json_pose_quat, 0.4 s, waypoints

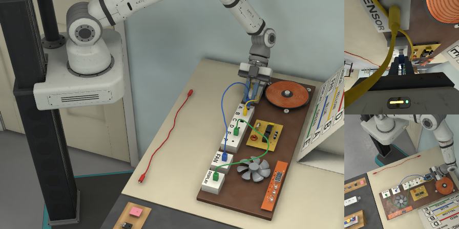R 601 -106 85, -32 -62 -71, 89 -46 0, 15. Base. Camera 227 -1627 1399, 5 75 -66, 99 -10 -4
{"arm": {"position": [0.601, -0.106, 0.085], "rotation": [0.196, 0.791, 0.480, -0.324], "gripper": 0.015}, "base": [0.000, 0.000, 0.000]}

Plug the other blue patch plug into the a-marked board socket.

{"arm": {"position": [0.601, -0.106, 0.076], "rotation": [0.196, 0.791, 0.480, -0.323], "gripper": 0.000}}
